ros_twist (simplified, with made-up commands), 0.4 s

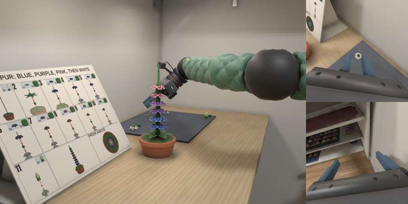R 454 -242 565, 84 0 -54, 0 -100 0, 110. L 1032 208 873, 60 48 -64, 62 -78 0, 29. Base. Camera 492 1173 1082, 46 -87 -18, -88 -47 1

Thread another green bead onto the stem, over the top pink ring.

right_twist: {linear: {x: 0.001, y: -0.002, z: -0.002}, angular: {x: 0.00, y: 0.00, z: 0.00}}
right_gripper: {position: 0.110}
left_twist: {linear: {x: 0.107, y: -0.057, z: -0.104}, angular: {x: 0.01, y: 0.00, z: 0.11}}
left_gripper: {position: 0.029}
cmd_vel: {linear: {x: 0.000, y: 0.000}, angular: {z: 0.000}}
